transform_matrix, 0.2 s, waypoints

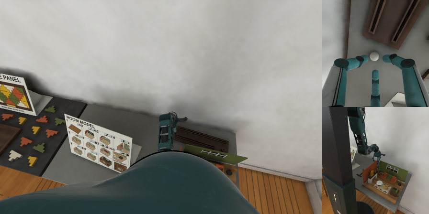R 505 56 51, -1 0 -100, -97 23 1, 42, tips 0 -29 152, 25 14 152, -26 15 152. Base. Camera 99 17 922, 54 13 -83, 24 -97 0
matrix: -0.233 -0.973 -0.006 0.505 -0.973 0.233 0.000 0.056 0.001 0.006 -1.000 0.051; gripper: 0.042; thumb: 0.000 -0.029 0.152; index: 0.025 0.014 0.152; middle: -0.026 0.015 0.152
base: 0.000 0.000 0.000

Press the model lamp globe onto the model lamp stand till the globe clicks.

matrix: -0.241 -0.971 0.002 0.507 -0.971 0.241 0.002 0.055 -0.003 -0.002 -1.000 0.036; index: 0.025 0.015 0.152
